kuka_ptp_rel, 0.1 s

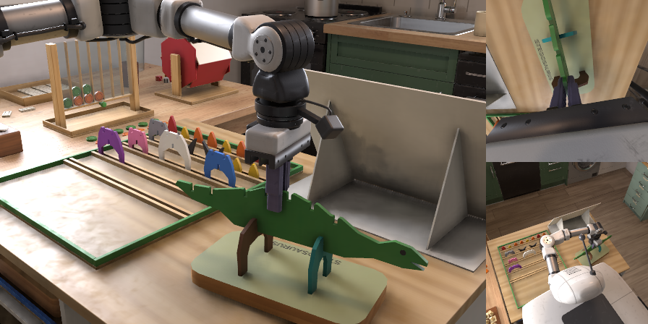R joints 8 96 94 94 84 86 -18, 551 -443 138, 0 0 -100, -99 -10 0, 6. Torso joints 650. Base. Camera -56 -838 487, 74 56 -37, 60 -80 0

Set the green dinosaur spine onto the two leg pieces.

PTP_REL {A1 -0.04, A2 -0.09, A3 0.09, A4 0.00, A5 0.10, A6 -0.08, A7 0.04}
GRIP(0.0)
